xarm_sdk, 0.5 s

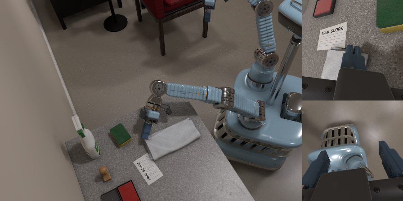R 424 -202 961, 0 0 -100, 0 -100 0, 94. L 513 628 955, 5 82 -57, 55 -50 -67, 2. Camera 166 1154 2188, 26 -48 -84, -94 -34 -10
right.set_servo_cartesian([424.5, -202.1, 961.2, 180.0, 0.1, 0.0])
right.set_gripper_position(850)
left.set_servo_cartesian([513.4, 628.1, 955.1, -130.3, -28.4, 18.6])
left.set_gripper_position(20)

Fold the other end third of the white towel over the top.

right.set_servo_cartesian([424.4, -201.9, 961.2, 180.0, 0.0, 0.0])
left.set_servo_cartesian([516.5, 627.6, 951.8, -130.2, -28.4, 18.6])
left.set_gripper_position(5)
